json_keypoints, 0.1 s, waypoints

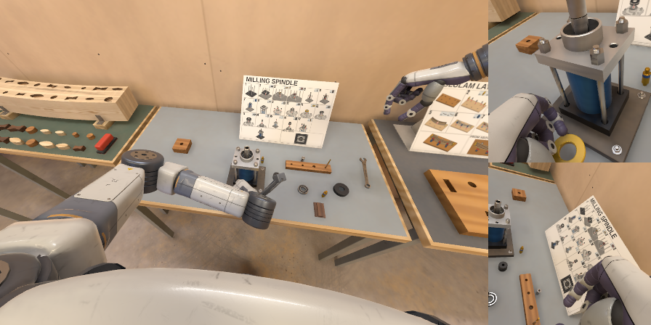R 570 -348 358, -13 11 -98, 64 77 0, 11, tips 15 29 124, 16 65 125, 7 44 75, -10 40 66, -21 39 60. L 429 25 65, 30 -23 -93, -61 -79 0, 22, tips 17 -21 107, 17 -72 108, 6 -44 67, -10 -41 60, -21 -41 54. Camera 124 10 649, 61 8 -79, 13 -99 0
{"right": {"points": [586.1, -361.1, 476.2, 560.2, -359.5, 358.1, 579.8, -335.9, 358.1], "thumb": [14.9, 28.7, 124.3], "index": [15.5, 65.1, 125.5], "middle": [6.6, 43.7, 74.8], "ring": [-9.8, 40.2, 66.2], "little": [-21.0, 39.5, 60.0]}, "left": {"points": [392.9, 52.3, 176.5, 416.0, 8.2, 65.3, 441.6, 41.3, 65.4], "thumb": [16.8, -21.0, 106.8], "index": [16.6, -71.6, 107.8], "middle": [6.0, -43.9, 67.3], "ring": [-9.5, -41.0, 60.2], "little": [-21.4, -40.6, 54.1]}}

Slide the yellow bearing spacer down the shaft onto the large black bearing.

{"right": {"points": [585.7, -361.3, 476.4, 560.0, -359.8, 358.2, 579.7, -336.1, 358.2], "thumb": [14.9, 29.4, 124.4], "index": [15.5, 65.4, 125.5], "middle": [6.5, 43.7, 74.8], "ring": [-9.9, 40.2, 66.3], "little": [-20.8, 39.5, 60.1]}, "left": {"points": [400.6, 57.9, 223.5, 422.3, 16.0, 112.3, 441.8, 34.7, 112.3], "thumb": [16.7, -23.6, 105.7], "index": [16.7, -68.3, 106.7], "middle": [6.0, -43.9, 67.2], "ring": [-9.6, -41.1, 60.2], "little": [-21.2, -40.6, 54.0]}}
